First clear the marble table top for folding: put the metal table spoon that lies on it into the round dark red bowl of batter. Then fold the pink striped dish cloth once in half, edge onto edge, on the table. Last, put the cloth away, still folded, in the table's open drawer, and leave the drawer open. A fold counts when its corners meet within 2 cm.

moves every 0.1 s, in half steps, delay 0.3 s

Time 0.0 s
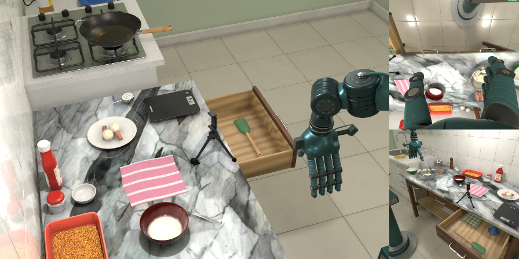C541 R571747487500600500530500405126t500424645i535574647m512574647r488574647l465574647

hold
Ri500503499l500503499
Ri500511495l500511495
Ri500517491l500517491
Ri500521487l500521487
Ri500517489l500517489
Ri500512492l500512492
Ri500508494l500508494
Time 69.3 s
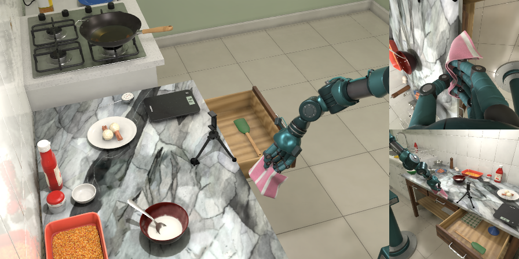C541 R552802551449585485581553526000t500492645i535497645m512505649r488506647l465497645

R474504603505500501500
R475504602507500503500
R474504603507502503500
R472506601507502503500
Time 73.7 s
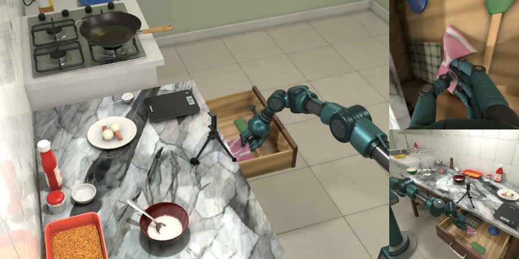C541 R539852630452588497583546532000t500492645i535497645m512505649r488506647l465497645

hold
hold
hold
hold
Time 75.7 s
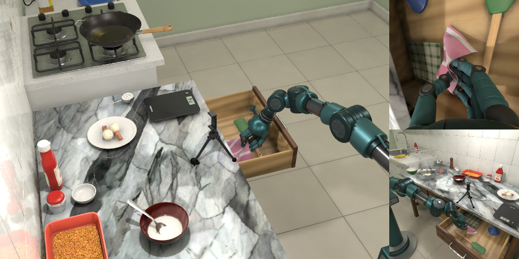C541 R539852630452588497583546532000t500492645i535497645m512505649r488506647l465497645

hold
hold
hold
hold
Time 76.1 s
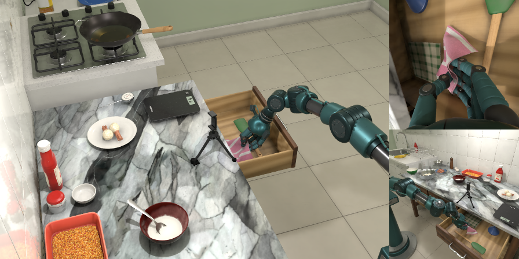C541 R539852630452588497583546532000t500492645i535497645m512505649r488506647l465497645

hold
hold
hold
hold
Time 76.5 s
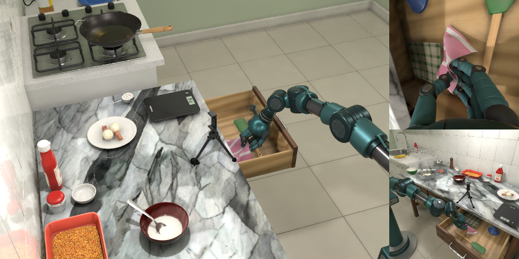C541 R539852630452588497583546532000t500492645i535497645m512505649r488506647l465497645

hold
hold
hold
hold
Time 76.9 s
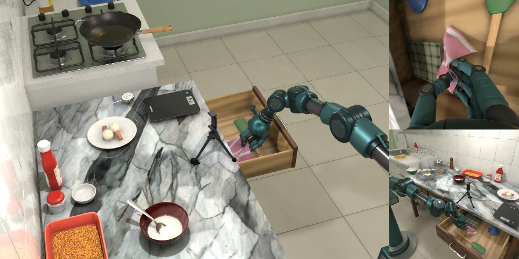C541 R539852630452588497583546532000t500492645i535497645m512505649r488506647l465497645

hold
hold
hold
hold
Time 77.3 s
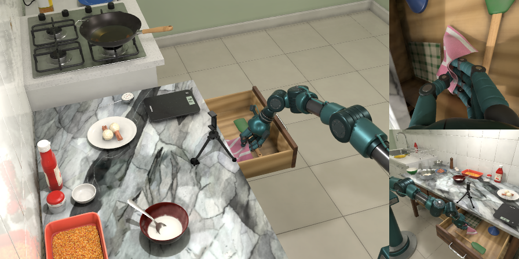C541 R539852630452588497583546532000t500492645i535497645m512505649r488506647l465497645

hold
hold
hold
hold
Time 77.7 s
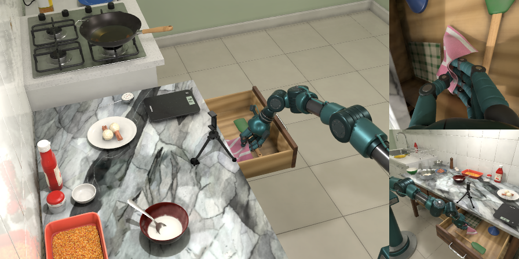C541 R539852630452588497583546532000t500492645i535497645m512505649r488506647l465497645

hold
hold
hold
hold
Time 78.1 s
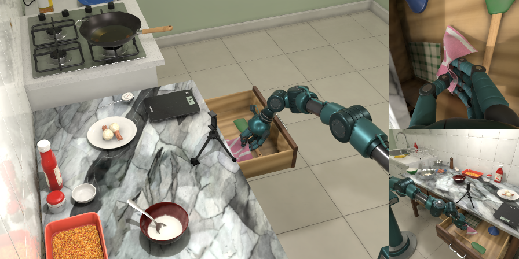C541 R539852630452588497583546532000t500492645i535497645m512505649r488506647l465497645

hold
hold
hold
hold
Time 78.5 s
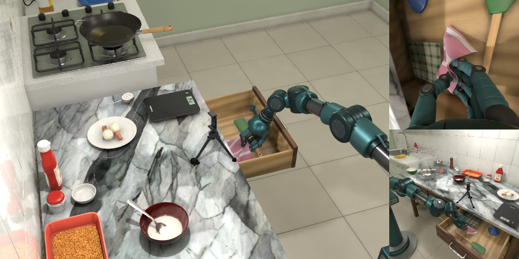C541 R539852630452588497583546532000t500492645i535497645m512505649r488506647l465497645

hold
hold
hold
hold
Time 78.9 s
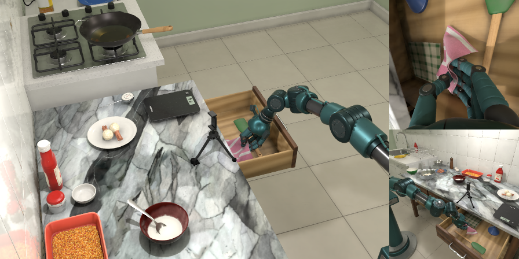C541 R539852630452588497583546532000t500492645i535497645m512505649r488506647l465497645

hold
hold
hold
hold
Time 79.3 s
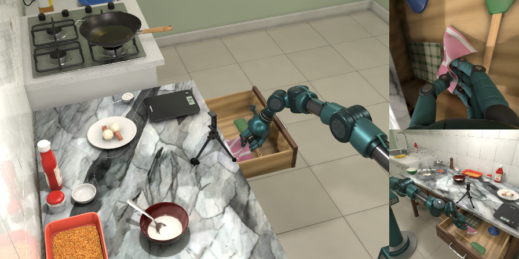C541 R539852630452588497583546532000t500492645i535497645m512505649r488506647l465497645

hold
hold
hold
hold
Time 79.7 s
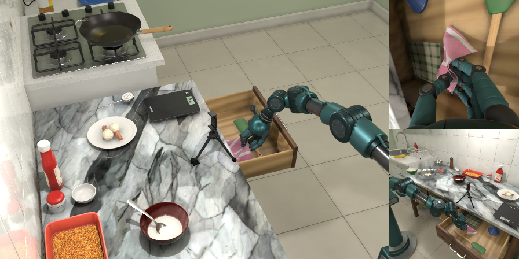C541 R539852630452588497583546532000t500492645i535497645m512505649r488506647l465497645

hold
hold
hold
hold
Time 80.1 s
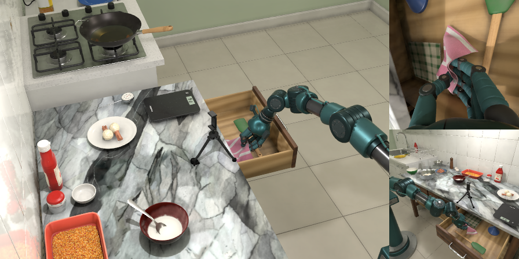C541 R539852630452588497583546532000t500492645i535497645m512505649r488506647l465497645

hold
hold
hold
hold
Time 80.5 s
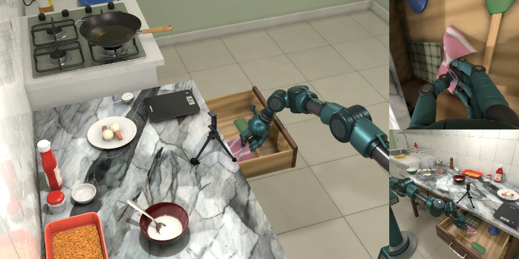C541 R539852630452588497583546532000t500492645i535497645m512505649r488506647l465497645

hold
hold
hold
hold
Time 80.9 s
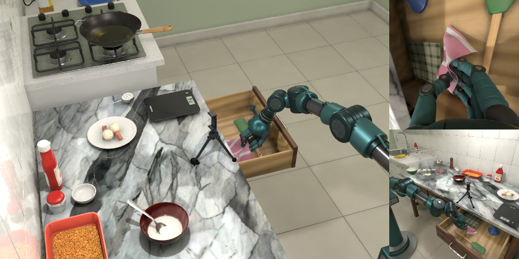C541 R539852630452588497583546532000t500492645i535497645m512505649r488506647l465497645

hold
hold
hold
hold
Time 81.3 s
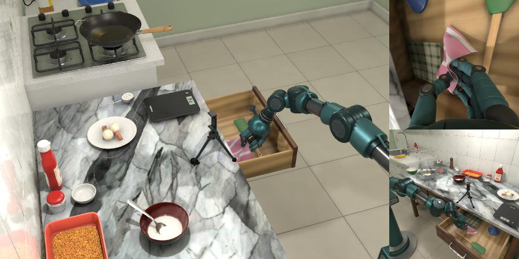C541 R539852630452588497583546532000t500492645i535497645m512505649r488506647l465497645

hold
hold
hold
hold
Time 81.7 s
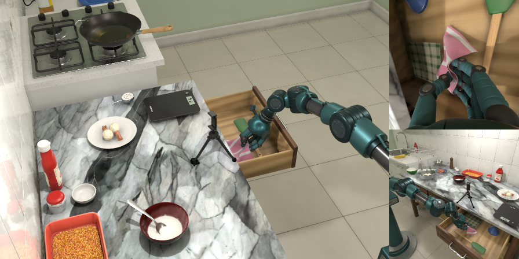C541 R539852630452588497583546532000t500492645i535497645m512505649r488506647l465497645

hold
hold
hold
hold
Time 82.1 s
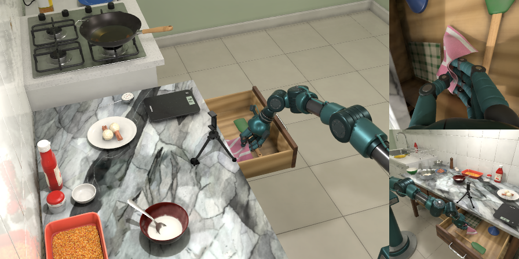C541 R539852630452588497583546532000t500492645i535497645m512505649r488506647l465497645

hold
hold
hold
hold
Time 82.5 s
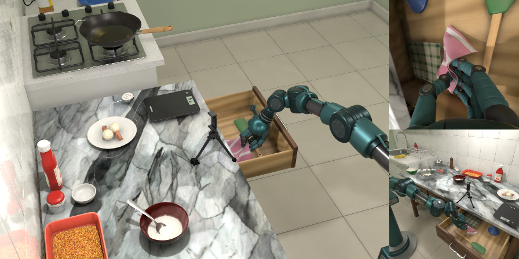C541 R539852630452588497583546532000t500492645i535497645m512505649r488506647l465497645

hold
hold
hold
hold
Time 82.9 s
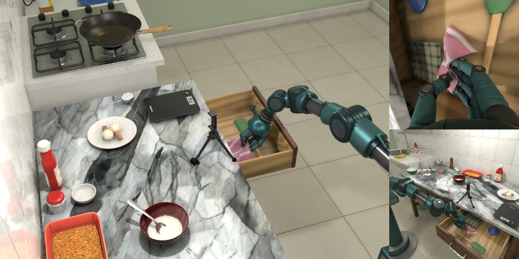C541 R539852630452588497583546532000t500492645i535497645m512505649r488506647l465497645

hold
R495504508504498500500
R490506515510498501500
R483510522513500502500
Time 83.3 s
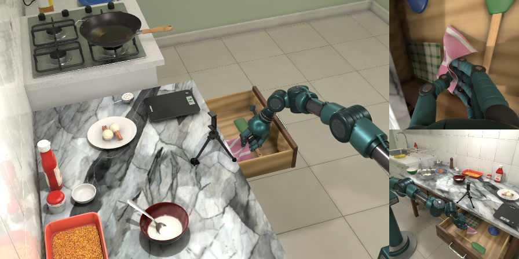C541 R539852630452588497583546532000t500492645i535497645m512505649r488506647l465497645

R479508527517502501500
R480516524516502500500
R480514517514502496500
R484520508511502491500
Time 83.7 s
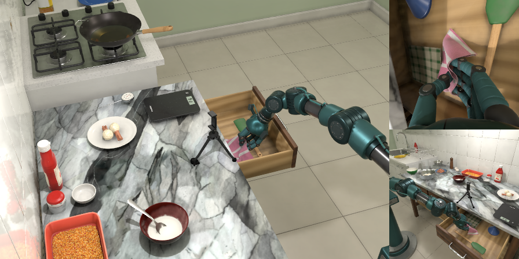C541 R536853633452587503582544536000t500492645i535497645m512505649r488506647l465497645

R485518498507504489500
R493516485501504486500
R499512475495504484500
R506508471492504484500
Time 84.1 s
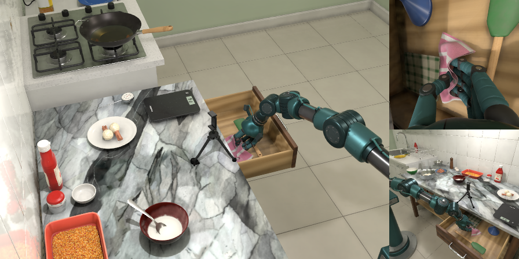C541 R533856636455589511584538539000t500492645i535497645m512505649r488506647l465497645

R507508470490502483500
R513504476490502483500
R517506482492502484500
R522502494498502485500
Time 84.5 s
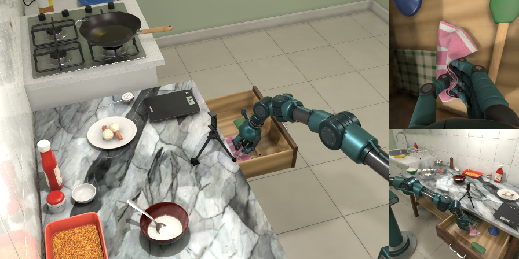C541 R533859630466594508589529535000t500492645i535497645m512505649r488506647l465497645

R525502503501502486500
R524500509502502487500
R520500506503502489500
R512500504
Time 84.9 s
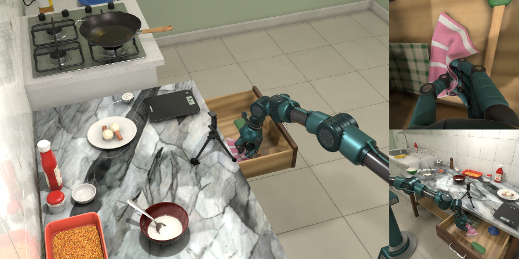C541 R538860629477597506592520533000t500492645i535497645m512505649r488506647l465497645

hold
hold
hold
hold
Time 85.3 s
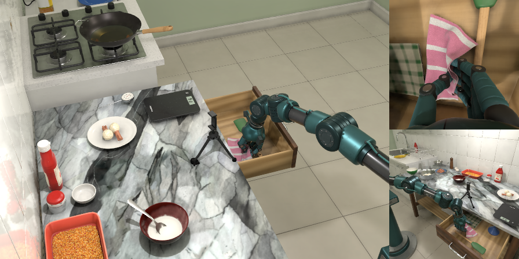C541 R541860630481598507593516532000t500492645i535497645m512505649r488506647l465497645

hold
hold
hold
hold
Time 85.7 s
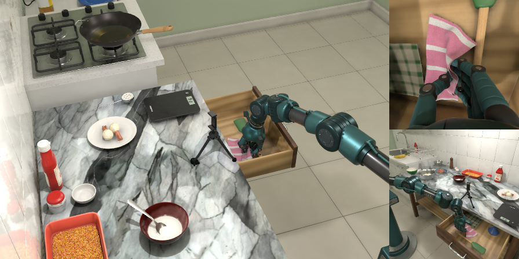C541 R541860630481598507593516532000t500492645i535497645m512505649r488506647l465497645

hold
R493500500503494498500
R486500499509488495500
R477500500513482494500
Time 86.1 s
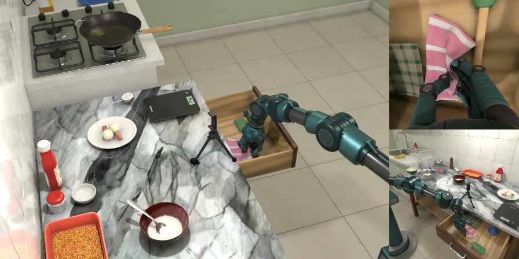C541 R541860630481598507593516532000t500492645i535497645m512505649r488506647l465497645

R473500502515478493500
R471500502516476492500
R471500502516478492500
R475498501516482495500
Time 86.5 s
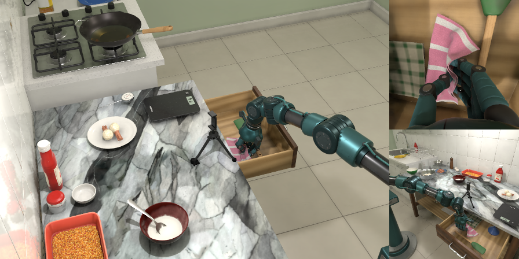C541 R537860630483598512590511541000t500492645i535497645m512505649r488506647l465497645

R483500499511486495500
R492498495503494498500
R505502492496502498500
R514502492492508498500
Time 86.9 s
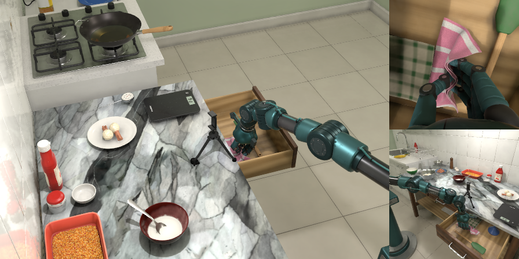C541 R532860630485597520584502555000t500492645i535497645m512505649r488506647l465497645

R514502492490510499500
R518500499489512502500
R519502505489514505500
R518502506491512505500
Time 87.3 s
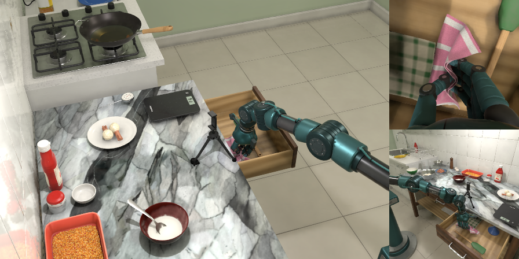C541 R533860628487598516585502553000t500492645i535497645m512505649r488506647l465497645

R513502506493508504500
R507500503497504502500
hold
hold
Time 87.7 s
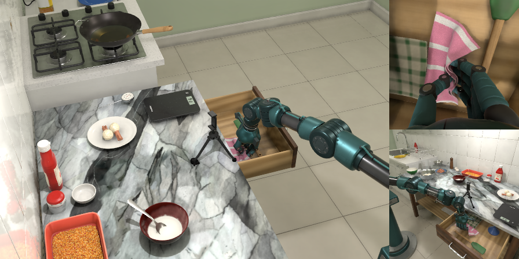C541 R537860629485598512589508545000t500492645i535497645m512505649r488506647l465497645

hold
R500500500
hold
hold
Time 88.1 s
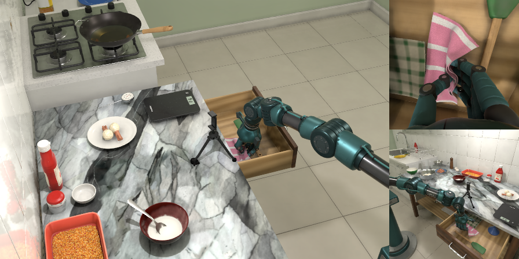C541 R537860630485598511589508545000t500492645i535497645m512505649r488506647l465497645

hold
hold
hold
hold
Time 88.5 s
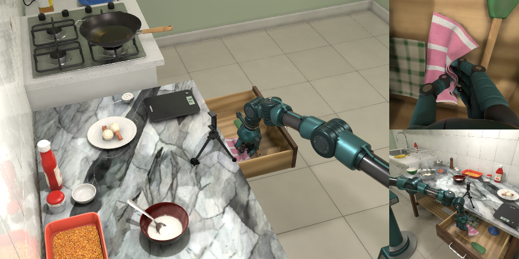C541 R537860630485598511589508545000t500492645i535497645m512505649r488506647l465497645

hold
hold
hold
hold
